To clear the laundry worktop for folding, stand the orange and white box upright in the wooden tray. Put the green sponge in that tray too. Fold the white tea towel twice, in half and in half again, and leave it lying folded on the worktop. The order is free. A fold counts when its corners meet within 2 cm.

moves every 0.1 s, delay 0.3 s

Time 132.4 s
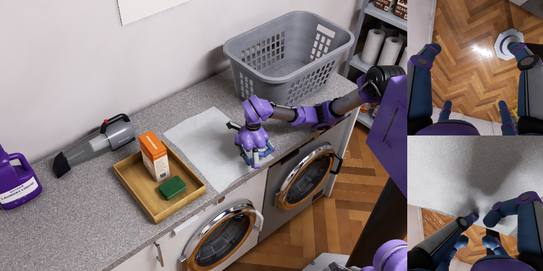C545 R542811517498599486599504515015t500500679i534500632m500534632r466500632 L594751339500600500477500597196t500610679i610500679m500390679r390500679

R501496500
R501490500
R500490501
R500495501t500501500
hold
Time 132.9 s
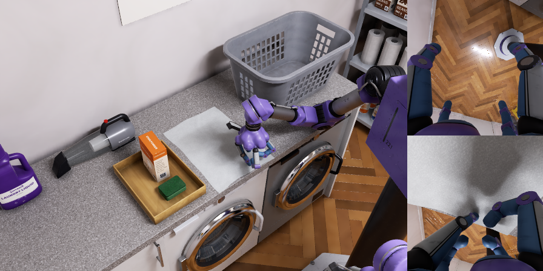C545 R542811517499599485599504516015t500500679i534500632m500534632r466500632 L594751339500600500477500597196t500610679i610500679m500390679r390500679

hold
hold
R500500500500500500500
Rt500486505i493500502m500493503
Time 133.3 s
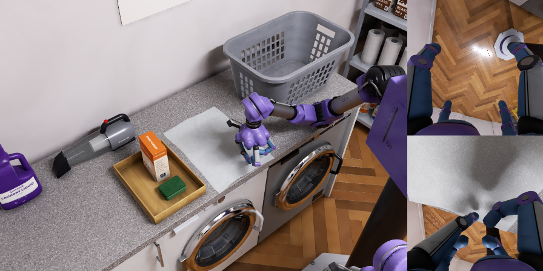C545 R542807517499599485599504515015t500500679i534500632m500534632r466500632 L594751339500600500477500597196t500610679i610500679m500390679r390500679

Rt500485505
Rt500485505i493500502m500493502
Rt500485504i493500502m500493502
Rt500485503i493500502m500493502
Rt500485503i493500502m500493502
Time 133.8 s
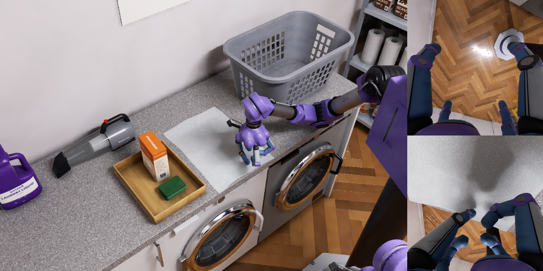C545 R542807517499599485599504515022t500487683i529500634m500529635r466500632 L594751339500600500477500597196t500610679i610500679m500390679r390500679

Rt500485502i493500501m500493501
Rt500485501i492500501m500492501
Rt500485501i492500501m500492501
Rt500485500i492500501m500493501
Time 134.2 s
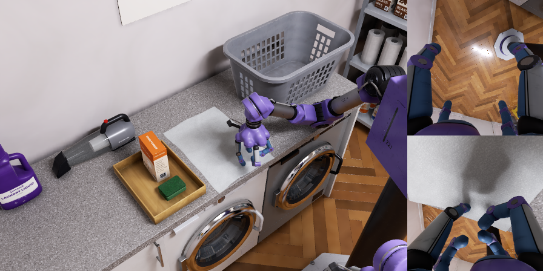C545 R542807517499599485599504515033t500469688i521500637m500521638r466500632 L594751339500600500477500597196t500610679i610500679m500390679r390500679

Rt500491499i492500500m500496503
Rt500497498i492500500m500498504
Rt500503498i492501500m501499504
Rt500506497i492501500m501499505
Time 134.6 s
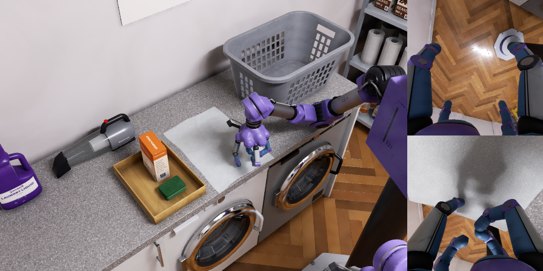C545 R542807517499599485599504515042t500452689i513500638m500514640r466500632 L594751339500600500477500597196t500610679i610500679m500390679r390500679

Rt500507497i492501500m501500505
R497493501499501501500t500507497i492501499m501500505
R494485502498503502500t500508496i492501499m501501505
R486485506499509502500t500507496i492501499m501501505
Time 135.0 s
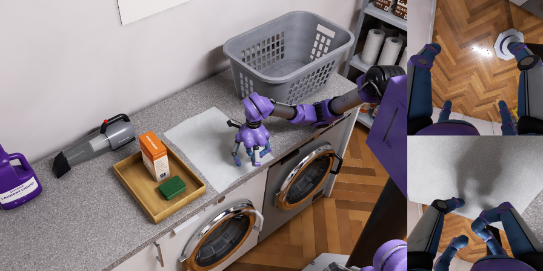C545 R542807517499599485599504515042t500452686i505499640m499514646r466500632 L594751339500600500477500597196t500610679i610500679m500390679r390500679

R478490509500515501500t500507496i492501499m500502505
R473494510501518500500t500506496i492500498m500502505
R473496511501519501500i492500498m500502505
R474497511501519501500i492500498m500503505
